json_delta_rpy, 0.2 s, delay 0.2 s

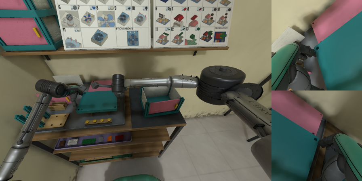R 545 48 880, 1 6 -100, 100 -5 0, 96, tips 14 -9 122, 21 98 126, 4 106 125, -12 107 121, -28 103 103. L 544 285 881, 1 8 -100, -100 -6 -1, 95, tips 15 8 123, 21 -97 126, 4 -106 125, -13 -107 122, -28 -104 102. Base. Head -6 36. Camera 139 -9 1309, 73 -9 -68, -11 -99 1

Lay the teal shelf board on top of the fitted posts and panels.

{"right": {"position": {"x": 0.0, "y": -0.8, "z": 17.9}, "grip": 0.99, "index": {"index_x": 0.3, "index_y": -1.2, "index_z": 0.7}}, "left": {"position": {"x": 0.2, "y": 0.1, "z": 17.6}, "grip": 0.98}}
